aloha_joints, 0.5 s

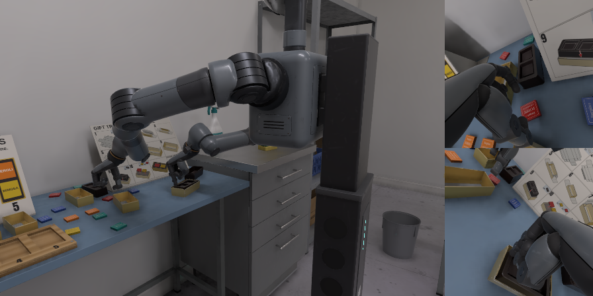R joints 38 32 -70 109 10 -78 76, 510 14 854, 0 0 -100, 99 11 0, 0, tips 24 44 81, 24 50 125, 6 44 75, -13 40 67. L joints 67 45 -92 78 40 -54 93, 705 193 842, 0 1 -100, -94 -35 0, 27, tips 17 -16 108, 27 -76 109, 6 -44 75, -13 -40 67. Torso joints 688. Base. Camera -266 852 1229, 54 -81 -21, -83 -55 -2
[1.162, 0.787, -1.601, 1.356, 0.700, -0.950, 1.622, 0.28, 0.017, -0.016, 0.108, 0.027, -0.076, 0.109, 0.006, -0.044, 0.075, -0.013, -0.040, 0.067, 0.663, 0.567, -1.213, 1.908, 0.181, -1.362, 1.322, 0.00, 0.024, 0.044, 0.081, 0.024, 0.050, 0.125, 0.006, 0.044, 0.075, -0.013, 0.040, 0.067, 0.688, 0.000, 0.000, 0.000]

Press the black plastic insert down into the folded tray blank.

[1.163, 0.787, -1.600, 1.356, 0.702, -0.950, 1.621, 0.29, 0.017, -0.016, 0.108, 0.027, -0.076, 0.109, 0.006, -0.043, 0.074, -0.013, -0.040, 0.067, 0.632, 0.604, -1.239, 2.001, 0.149, -1.406, 1.356, 0.00, 0.024, 0.044, 0.081, 0.024, 0.048, 0.124, 0.006, 0.044, 0.075, -0.013, 0.040, 0.067, 0.687, 0.000, 0.000, 0.000]
